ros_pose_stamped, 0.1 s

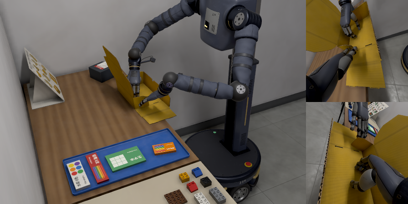R 533 -74 818, 0 0 -100, 48 88 0, 41, tips 15 19 124, 21 75 125, 4 75 125, -12 74 121, -27 77 109. L 507 159 835, -4 8 -100, -45 89 9, 30, tips 56 -104 75, 27 -143 97, 4 -154 102, -18 -145 97, -40 -123 85. Base. Camera 1060 1441 1733, -32 -79 -52, -91 40 -5
right_pose: {position: {x: 0.5331, y: -0.0738, z: 0.8175}, orientation: {x: 0.247, y: 0.969, z: 0.001, w: 0.000}}
right_gripper: {position: 0.0407}
right_thumb: {thumb_x: 0.0152, thumb_y: 0.0190, thumb_z: 0.1243}
right_index: {index_x: 0.0211, index_y: 0.0745, index_z: 0.1254}
right_middle: {middle_x: 0.0040, middle_y: 0.0748, middle_z: 0.1253}
right_ring: {ring_x: -0.0124, ring_y: 0.0745, ring_z: 0.1215}
right_little: {little_x: -0.0270, little_y: 0.0770, little_z: 0.1088}
left_pose: {position: {x: 0.5066, y: 0.1593, z: 0.8354}, orientation: {x: 0.232, y: -0.972, z: -0.045, w: 0.010}}
left_gripper: {position: 0.0296}
left_thumb: {thumb_x: 0.0555, thumb_y: -0.1039, thumb_z: 0.0746}
left_index: {index_x: 0.0265, index_y: -0.1434, index_z: 0.0966}
left_middle: {middle_x: 0.0044, middle_y: -0.1537, middle_z: 0.1018}
left_ring: {ring_x: -0.0176, ring_y: -0.1449, ring_z: 0.0975}
left_little: {little_x: -0.0399, little_y: -0.1226, little_z: 0.0853}
base: {forward: 0.0000, left: 0.0000, turn_left: 0.000}

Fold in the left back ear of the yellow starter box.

right_pose: {position: {x: 0.5323, y: -0.0754, z: 0.8094}, orientation: {x: 0.248, y: 0.969, z: -0.004, w: -0.002}}
right_gripper: {position: 0.0419}
right_thumb: {thumb_x: 0.0161, thumb_y: 0.0191, thumb_z: 0.1246}
right_index: {index_x: 0.0210, index_y: 0.0789, index_z: 0.1259}
right_middle: {middle_x: 0.0040, middle_y: 0.0738, middle_z: 0.1253}
right_ring: {ring_x: -0.0124, ring_y: 0.0746, ring_z: 0.1214}
right_little: {little_x: -0.0271, little_y: 0.0771, little_z: 0.1088}
left_pose: {position: {x: 0.4961, y: 0.1260, z: 0.8424}, orientation: {x: 0.269, y: -0.960, z: -0.073, w: 0.022}}
left_thumb: {thumb_x: 0.0550, thumb_y: -0.1042, thumb_z: 0.0739}
left_index: {index_x: 0.0262, index_y: -0.1431, index_z: 0.0968}
left_middle: {middle_x: 0.0043, middle_y: -0.1536, middle_z: 0.1018}
left_ring: {ring_x: -0.0175, ring_y: -0.1445, ring_z: 0.0970}
left_little: {little_x: -0.0399, little_y: -0.1227, little_z: 0.0852}
base: {forward: 0.0000, left: -0.0001, turn_left: 0.000}
